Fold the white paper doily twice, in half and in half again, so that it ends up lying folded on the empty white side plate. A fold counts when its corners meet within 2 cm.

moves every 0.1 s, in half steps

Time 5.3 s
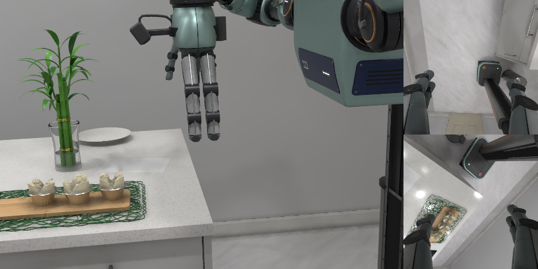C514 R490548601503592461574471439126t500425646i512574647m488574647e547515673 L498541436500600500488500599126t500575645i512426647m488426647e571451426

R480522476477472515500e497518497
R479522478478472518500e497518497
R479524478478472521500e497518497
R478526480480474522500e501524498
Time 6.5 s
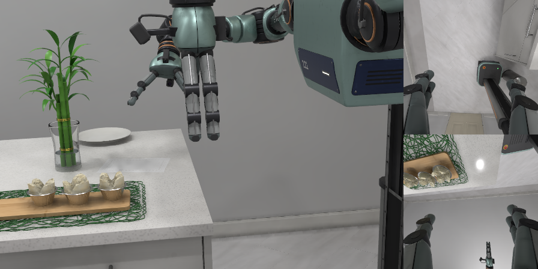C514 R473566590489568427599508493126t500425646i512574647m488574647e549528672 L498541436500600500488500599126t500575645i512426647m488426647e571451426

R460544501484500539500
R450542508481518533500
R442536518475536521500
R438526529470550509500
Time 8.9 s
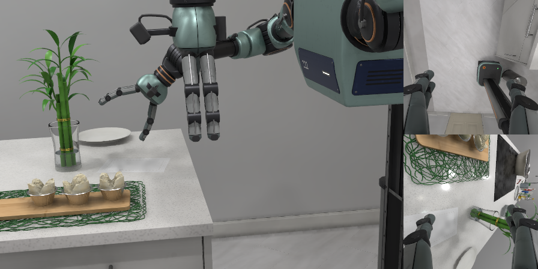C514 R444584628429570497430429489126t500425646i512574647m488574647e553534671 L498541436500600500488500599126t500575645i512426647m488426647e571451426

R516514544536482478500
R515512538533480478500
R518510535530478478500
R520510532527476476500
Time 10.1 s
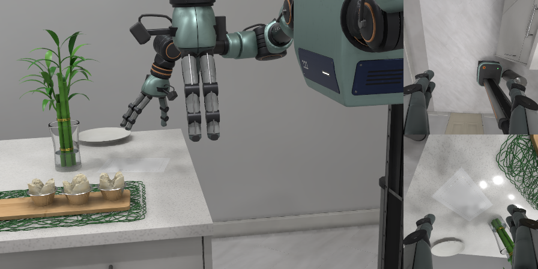C514 R458591645468594510436486424126t500425646i512574647m488574647e550539669 L498541436500600500488500599126t500575645i512426647m488426647e571451426

R523500506505472481500
R522498505504474483500
R522498505503474484500
R522498502503474484500
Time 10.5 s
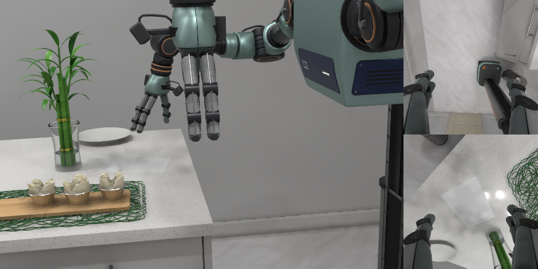C514 R462592646480598507452496412126t500425646i512574647m488574647e549540669 L498541436500600500488500599126t500575645i512426647m488426647e571451426

R520496501501476486500
R520496501500478487500
R519496502499480489500
R517496501499480489500
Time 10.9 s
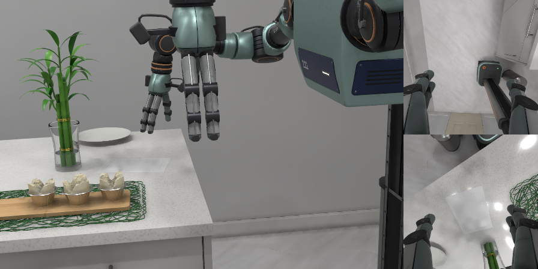C514 R466592646489599504468500405126t500425646i512574647m488574647e548541668 L498541436500600500488500599126t500575645i512426647m488426647e571451426

R516494500498480490500
R514494499498482490500
R513496500499486492500
R511496499498486493500
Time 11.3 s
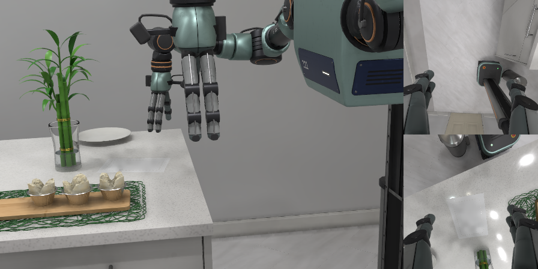C514 R469591646496600501480500402126t500425646i512574647m488574647e547542667 L498541436500600500488500599126t500575645i512426647m488426647e571451426

R511496499499488494500
R511496499498490496500
R508496499498492496500
R507496501
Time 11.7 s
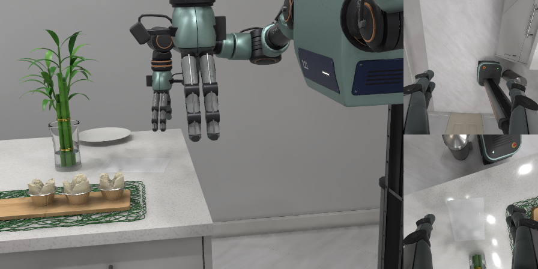C514 R470590646499600500488499401126t500425646i512574647m488574647e547542667 L498541436500600500488500599126t500575645i512426647m488426647e571451426

R506498499500496500500
R504498498500498500500
hold
R503498500
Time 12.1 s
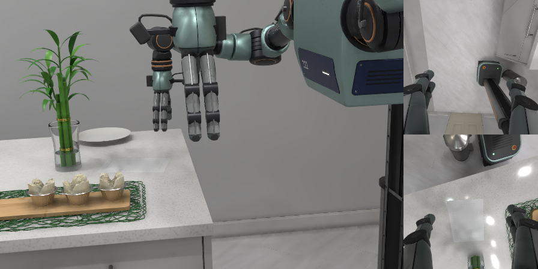C514 R471590645500600499490499401126t500425646i512574647m488574647e547542667 L498541436500600500488500599126t500575645i512426647m488426647e571451426

hold
hold
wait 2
R506496499
hold
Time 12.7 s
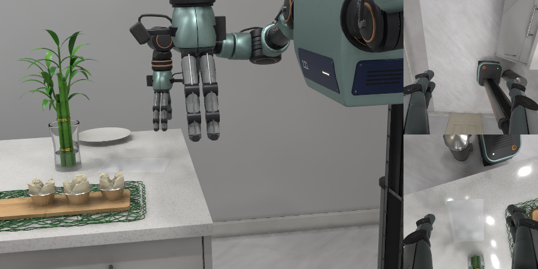C514 R471590646500600499490499401126t500425646i512574647m488574647e547542667 L498541436500600500488500599126t500575645i512426647m488426647e571451426

R506496499
hold
hold
R470506512t500502500i500498500m500498500
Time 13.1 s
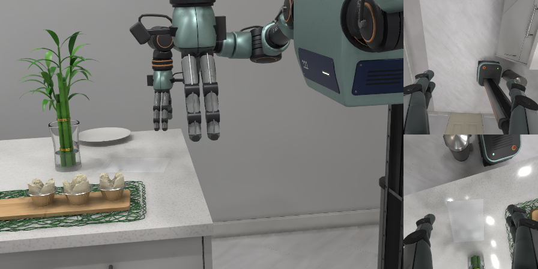C514 R470590646500600500490500401126t500425646i512574647m488574647e547541668 L498541436500600500488500599126t500575645i512426647m488426647e571451426

R438512522t500504501i500497501m500497501
R423522522t500501500i500499500m500499500
R416536522t500504500i500496500m500496500
R417550517t500510499i500490499m500490499
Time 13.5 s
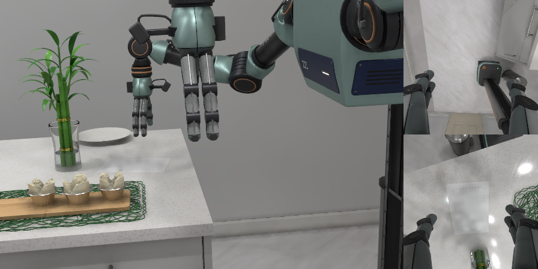C514 R453597652501600498489498401122t500429646i512569647m488569647e532558652 L498541436500600500488500599126t500575645i512426647m488426647e571451426

R426566512t500507502i500496501m500496501
R447566506t500499499i500500499m500500499
R476536501503498503500t500500499i500496499m500496499
R496508502i500497499m500497499
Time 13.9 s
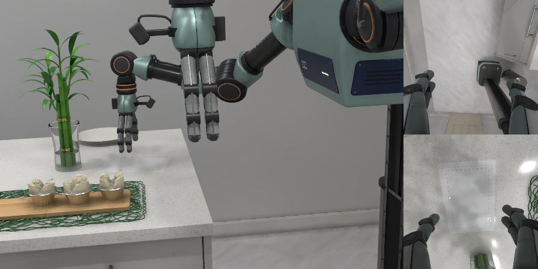C514 R444607653501600499490499401114t500433646i512565647m488565647e521562640 L498541436500600500488500599126t500575645i512426647m488426647e571451426

Rt500504500i500496500m500496500
Rt500505501i500496501m500496501
R503514503t500501500i500498500m500498500
R508548512t500508500i500491500m500491500
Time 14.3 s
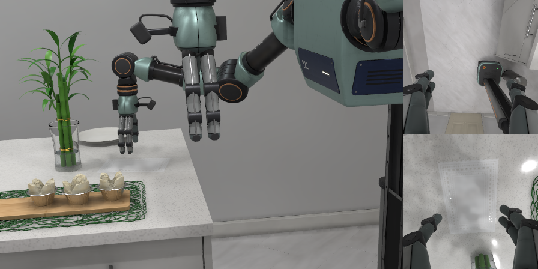C514 R444610654500600499490499400104t500438646i512559647m488560647e521562640 L498541436500600500488500599126t500575645i512426647m488426647e571451426

R512570517t500510500i500496500m500496500
R508558512t500509500i500496500m500496500
R505532504t500500499i500496500m500496500
R503512500t500499500
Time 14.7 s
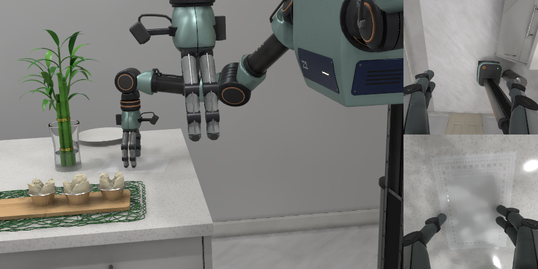C514 R445621656500600499490499400091t500445646i512553647m488553647e523565639 L498541436500600500488500599126t500575645i512426647m488426647e571451426

Rt500500499
Rt500503500i500497500m500497500
Rt500515500i500488500m500488500
Rt500501500i500499500m500499500
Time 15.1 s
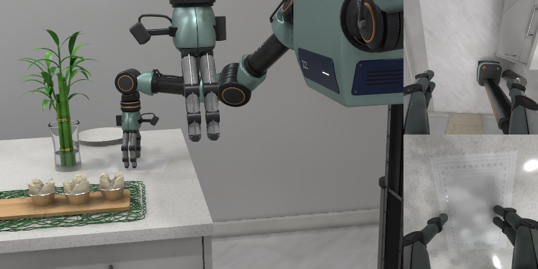C514 R445621656500600499490499400076t500452646i512546647m488546647e523565639 L498541436500600500488500599126t500575645i512426647m488426647e571451426

Ri500503500m500503500
R503500500
R503506500
R501508498
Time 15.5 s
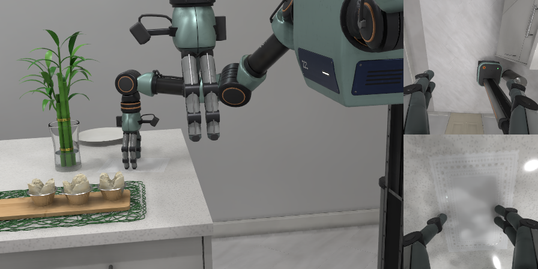C514 R445622656500600499490499400086t500447645i512551647m488551647e523565639 L498541436500600500488500599126t500575645i512426647m488426647e571451426

R501508498
R503498500
hold
hold
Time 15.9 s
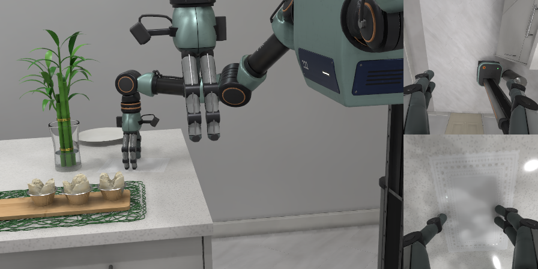C514 R445622656500600499490499400087t500447645i512552647m488552647e523565639 L498541436500600500488500599126t500575645i512426647m488426647e571451426

hold
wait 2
R500500500
R500502500t500503500i500497500m500497500
R500504500t500506500
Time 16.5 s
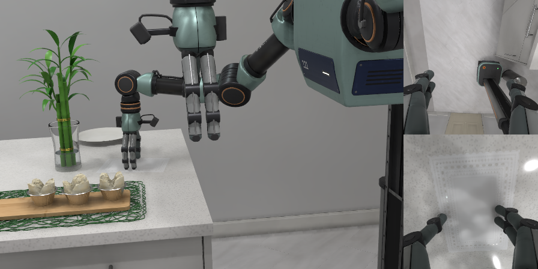C514 R445622656500600499490499400087t500447645i512552647m488552647e523565639 L498541436500600500488500599126t500575645i512426647m488426647e571451426

Rt500511500i500494500m500494500
Rt500514500i500491500m500492500
Rm500492500
Rt500509500i500493500m500493500
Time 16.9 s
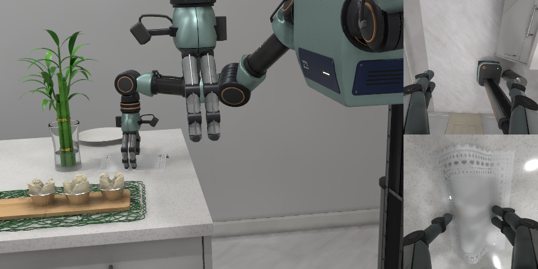C514 R445622656500600500490500400068t500459645i512545646m488545647e522565639 L498541436500600500488500599126t500575645i512426647m488426647e571451426

Rt500511499i500490500m500490500
Rt500510499i500490500m500490500
R504502501
R504500501t500506499i500492499m500492499
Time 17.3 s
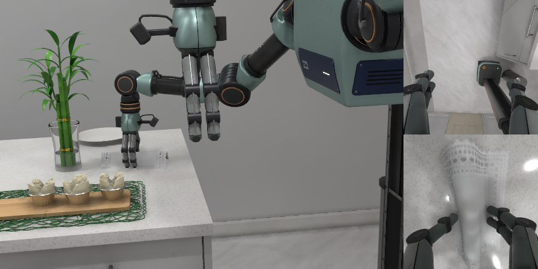C514 R445622656500600499491499400049t500469644i512536646m488536647e522565639 L498541436500600500488500599126t500575645i512426647m488426647e571451426

R504498501t500504500
R504494501t500507499i500492499m500493499
R502490501m500494500
R503486500t500507499i500493499m500493499
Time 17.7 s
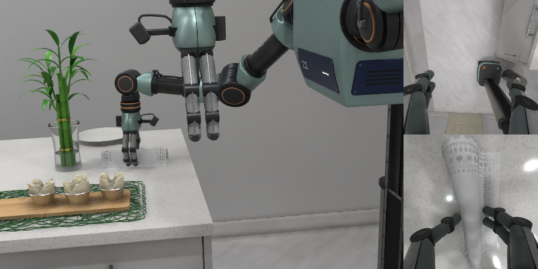C514 R445621656500600499490499400035t500476643i512528645m488528646e523565639 L498541436500600500488500599126t500575645i512426647m488426647e571451426

R503484500t500507499i500493499m500493499
R503484500t500507499i500493499m500493499
R501484498t500506500i500494500m500494500
R503486500t500505500i500495500m500495500
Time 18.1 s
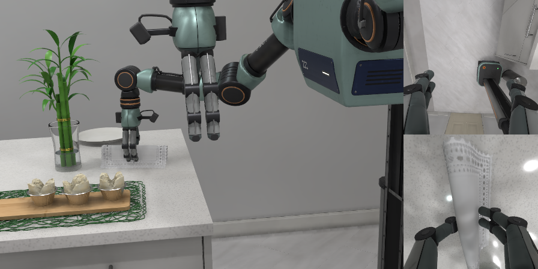C514 R445618656500600499490499400020t500483643i512521645m488521645e523564640 L498541436500600500488500599126t500575645i512426647m488426647e571451426

R502490501t500505500i500495500m500495500
R502492501t500505499i500495499m500495499
R503494500t500505499i500495499m500495499
R508492496493500502500t500504499i500496499m500496499
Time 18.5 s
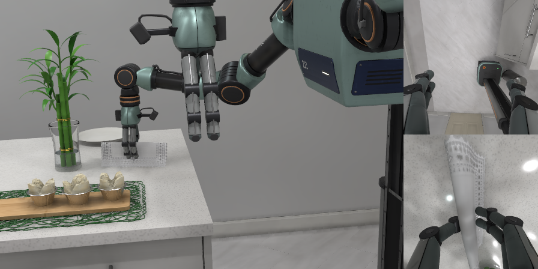C514 R445617656500600499490499400010t500488642i512516644m488516645e523564640 L498541436500600500488500599126t500575645i512426647m488426647e571451426

R516490493480500502500t500503499i500496500m500496500
R521490486470500502500t500503500
R522496482465500502500i500497500m500497500
R522502479465500502500t500503500i500497500m500497500
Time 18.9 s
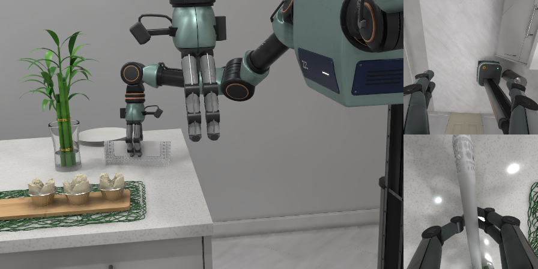C514 R448616653498599484491484402002t500492642i512512644m488512644e527562645 L498541436500600500488500599126t500575645i512426647m488426647e571451426

R521506481465500502500t500503500i500497500m500497500
R516508490477500502500i500497500m500497500
R508512496496500502500t500503500i500497500
R503512503510500500500t500501500i500499500
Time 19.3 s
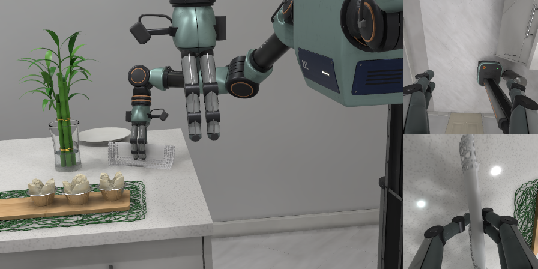C514 R451618650496594466491466407000t500495642i512509644m488509645e530561648 L498541436500600500488500599126t500575645i512426647m488426647e571451426

R503512505517500498500t500499501m500500501
R504510511520500498500t500498502i500501501
R503510513521500499500t500497502m500501501
R503506513523500498500i500501501
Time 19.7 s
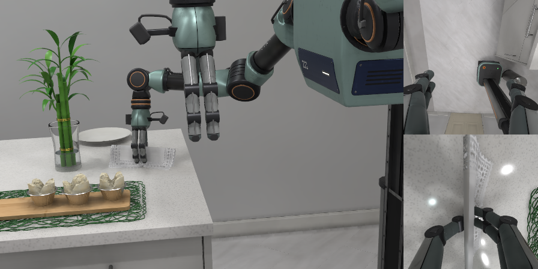C514 R451621652498598479491479403001t500492644i512510645m488510646e530563647 L498541436500600500488500599126t500575645i512426647m488426647e571451426

R504504511523500498500
R504502511524500499500
R502502510524500499500t500499500
R504500508520500498500
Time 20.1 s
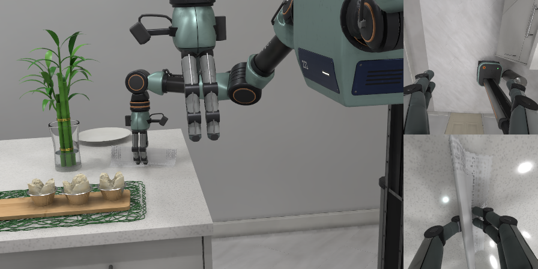C514 R451622655499600496491496401002t500491645i512511646m488511646e530566644 L498541436500600500488500599126t500575645i512426647m488426647e571451426

R504500508511500499500i500501501
R502502510506500499500t500499501m500502501
R503500513t500495501i500504501m500504501
R504500514t500491501i500507501m500508501
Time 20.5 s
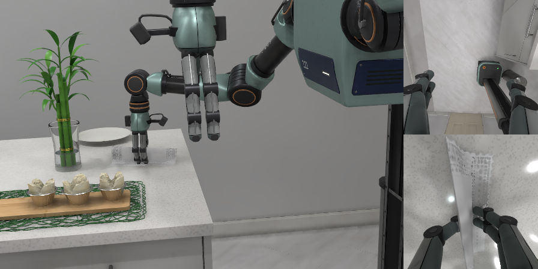C514 R452622657500600502491502400005t500489645i512512646m488512646e530566644 L498541436500600500488500599126t500575645i512426647m488426647e571451426

R503500515t500484500i500514500m500514500
R503502515t500493500i500507500m500507500
R503502515t500489500i500513500m500513500
R503500515t500496500i500509500m500508500
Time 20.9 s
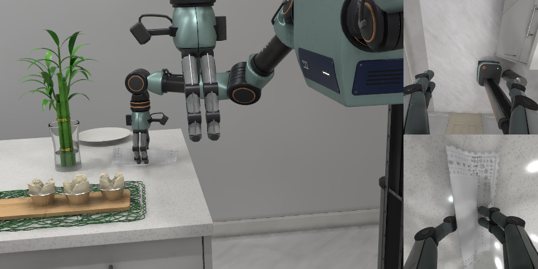C514 R452622660500600501490501400028t500476646i512522646m488523646e530565645 L498541436500600500488500599126t500575645i512426647m488426647e571451426

R505500517t500488500i500517500m500517500
R503500515t500494500i500510500m500510500
R504500514t500488499i500517499m500517499
R504500508t500486500i500520499m500520499
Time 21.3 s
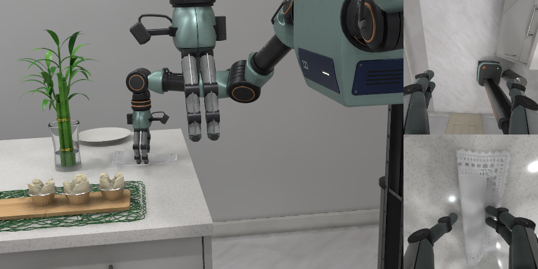C514 R452622664500600501490501400053t500466646i512537646m488537646e530564646 L498541436500600500488500599126t500575645i512426647m488426647e571451426

R502500504i500519499m500519499
Rt500493500i500514499m500513499
Ri500506499
Ri500501500m500501500
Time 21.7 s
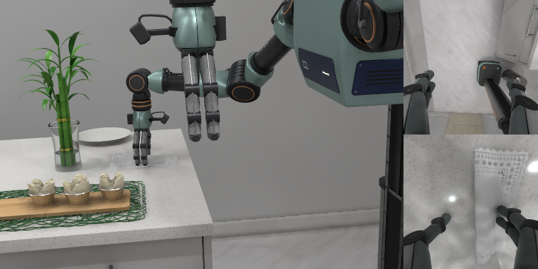C514 R452622664500600501490501400082t500455646i512555645m488554645e530564646 L498541436500600500488500599126t500575645i512426647m488426647e571451426

Ri500497501m500494501
Ri500495501m500490501
Ri500494501m500490501
Ri500493501m500491501
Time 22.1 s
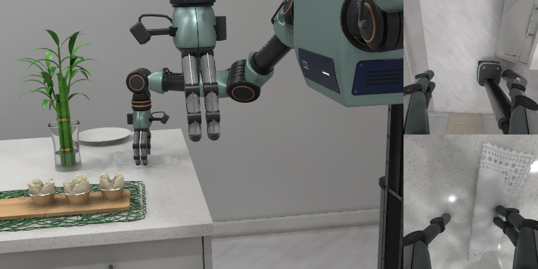C514 R452622664500600501491501400078t500454645i512551646m488548646e530564646 L498541436500600500488500599126t500575645i512426647m488426647e571451426

Ri500493501m500493501
Ri500494501
Ri500495501
hold
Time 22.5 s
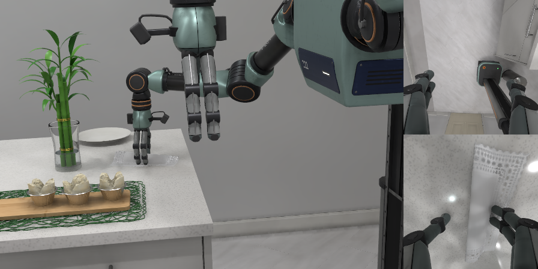C514 R452622664500600501491501400072t500454645i512545647m488542647e530564646 L498541436500600500488500599126t500575645i512426647m488426647e571451426

hold
Ri500497500
R503500500503500500500i500499500m500498500
R503498497514500499500t500501500i500498500m500501500
R502494494527500499500t500503500i500496500m500499500
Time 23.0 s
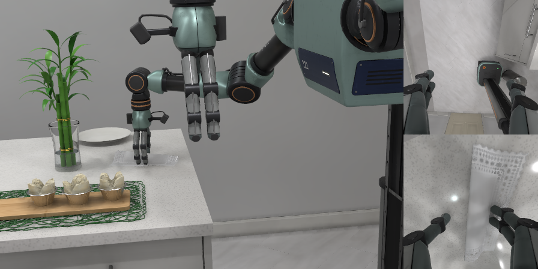C514 R452621664501600507491507401071t500454645i512544647m488542647e530564645 L498541436500600500488500599126t500575645i512426647m488426647e571451426

R503492490535500498500i500497500m500498500
R503492487538500497500
R500494484539500496500t500505500i500495500m500496500
R500496484538500497500t500508500i500492500m500495500
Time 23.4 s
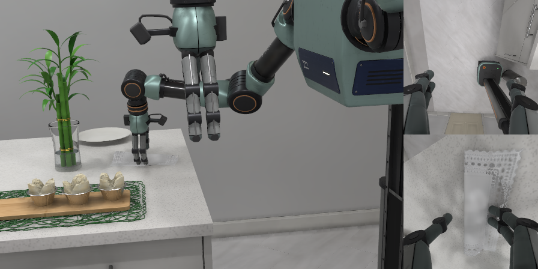C514 R452619662503594533491533406062t500459646i512539646m488538646e529570638 L498541436500600500488500599126t500575645i512426647m488426647e571451426

R501498483538500497500t500510500i500495501m500495500
R502500481535500498500i500493501m500493500
R502502481525500497500t500508500i500494501m500494501
R503506484515500497500t500503499i500498500m500497500
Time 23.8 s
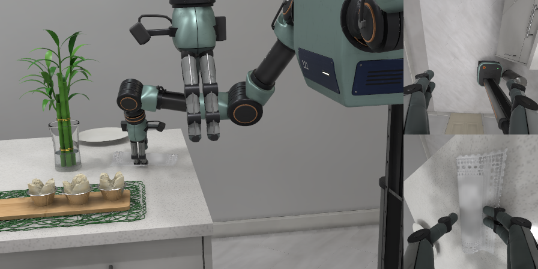C514 R452618658505585552492552415043t500469646i512529646m488529646e528576628 L498541436500600500488500599126t500575645i512426647m488426647e571451426

R500506490500500500500t500502500i500498500m500498500
R501508496486500501500t500505500i500496500m500495500
R502508504473500501500
R504508508465500502500t500505500i500497501m500496501
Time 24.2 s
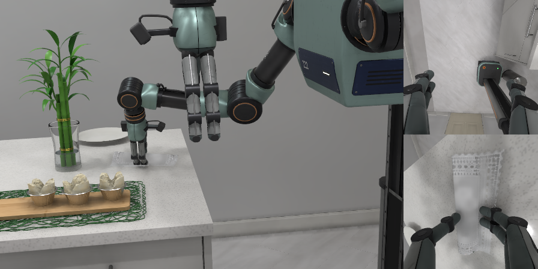C514 R452620657504590544492544411033t500473645i512524646m488523646e528575629 L498541435500600500488500599126t500575645i512426647m488426647e571451426

R502506510463500504500t500505500i500498501
R504506508465500502500t500503499i500499500m500499500
R504506508465500502500t500503499i500499500m500499500
R504506508468500502500t500503499i500499500m500498500
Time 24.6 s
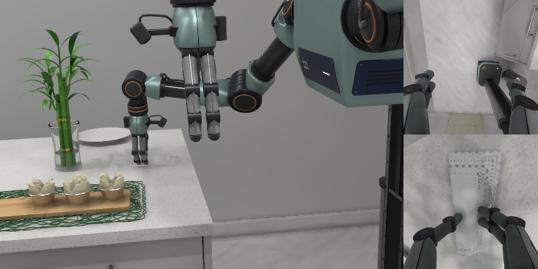C514 R452621658501599516491516402026t500477645i512521646m488520646e530570639 L498541436500600500488500599126t500575645i512426647m488426647e571451426

R502504507472500503500m500499500
R502504504475500503500
R502504504480500502500
R503504503486502501500
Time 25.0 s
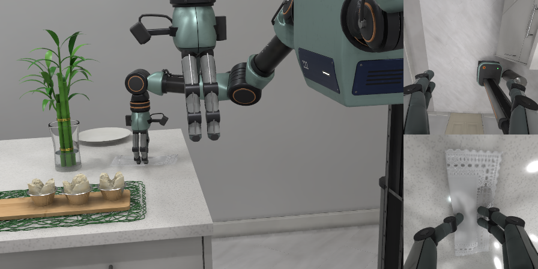C514 R452622659500600500491500400024t500479644i512520646m488519646e530566644 L498541436500600500488500599126t500575645i512426647m488426647e571451426

R503502500492500501500i500499500
hold
Rm500499500
hold
